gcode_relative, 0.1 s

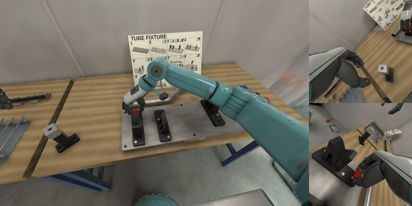R 481 16 925, 0 -1 -100, 0 100 -1, 21, tips 15 27 125, 21 63 126, 4 64 125. L 396 360 1098, 0 0 -100, -98 17 0, 47, tips 15 -16 125, 24 -77 126, 6 -78 125. Base. Camera 154 -13 1338, 66 -11 -75, -17 -99 0

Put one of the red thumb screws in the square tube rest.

T1 G91 G1 X-0.1 Y-0.1 Z-2.9 A0.0 B0.0 C0.0 S6.4
T2 G91 G1 X0.0 Y0.0 Z0.0 A0.0 B0.0 C0.0 S47.3
